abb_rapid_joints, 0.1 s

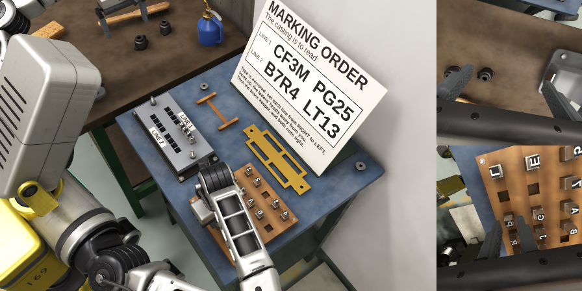R joints 124 72 -111 138 -75 90 -12, 289 -249 41, 0 0 -100, 97 -24 0, 25. L joints 121 43 -109 66 -70 102 -82, 518 323 164, 0 0 -100, -97 23 0, 110. Torso joints 355. Base. Camera 52 -487 912, 38 37 -85, 67 -74 -2
T_ROB_R: MoveAbsJ [124.0,71.9,-111.4,137.7,-74.9,90.1,-12.5], vmax, fine, tool0;
T_ROB_R: g_MoveTo 24.7;
T_ROB_L: MoveAbsJ [121.4,42.6,-108.6,66.1,-70.4,102.2,-81.7], vmax, fine, tool0;
T_ROB_L: g_MoveTo 110.0;
Set_torso [355.4];
Set_base [0.0,0.0,0.0];

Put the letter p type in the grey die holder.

T_ROB_R: MoveAbsJ [122.5,72.2,-112.2,138.2,-76.9,89.0,-12.3], vmax, fine, tool0;
Set_base [-0.1,-0.1,0.0];
